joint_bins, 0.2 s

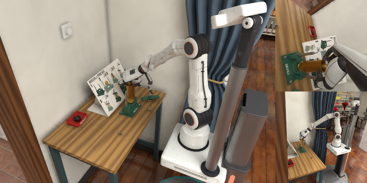R joints 33 7 122 61 26 -137, 585 -262 1054, 24 -43 -87, 87 49 0, 26, tips 24 35 155, 23 101 158, 9 64 89, -15 61 79, -31 60 72. Torso joints 582. Base. Camera -30 911 1889, 36 -75 -55, -90 -43 0

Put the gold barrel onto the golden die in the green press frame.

128 132 131 144 126 111 22 128 128 128 128 128 128 128 128 128 128 128 128 128 128 128 128 128 128 128
